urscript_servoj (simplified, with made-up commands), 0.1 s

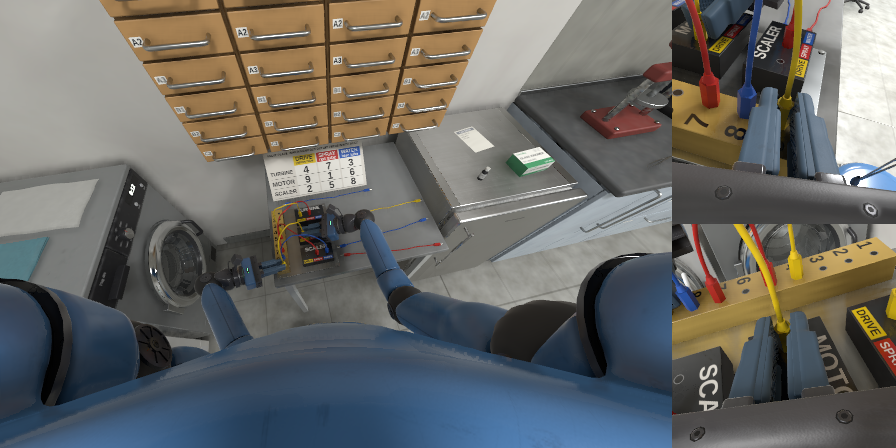R joints -13 13 70 72 -75 87, 498 94 54, 0 95 -32, 100 0 0, 12. L joints 37 -12 94 73 -104 79, 374 176 53, 34 -91 -25, -94 -35 1, 12. Torso joints 624. Base. Camera 98 -3 794, 50 -2 -86, -4 -100 0
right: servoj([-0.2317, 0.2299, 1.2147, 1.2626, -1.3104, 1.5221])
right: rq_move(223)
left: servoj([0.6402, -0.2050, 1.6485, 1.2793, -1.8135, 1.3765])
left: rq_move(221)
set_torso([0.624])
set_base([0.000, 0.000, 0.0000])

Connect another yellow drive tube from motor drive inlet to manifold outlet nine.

right: servoj([-0.2324, 0.2303, 1.2134, 1.2614, -1.3119, 1.5233])
right: rq_move(182)
left: servoj([0.6409, -0.2043, 1.6474, 1.2817, -1.8140, 1.3757])
left: rq_move(181)
set_base([0.000, 0.000, -0.0004])
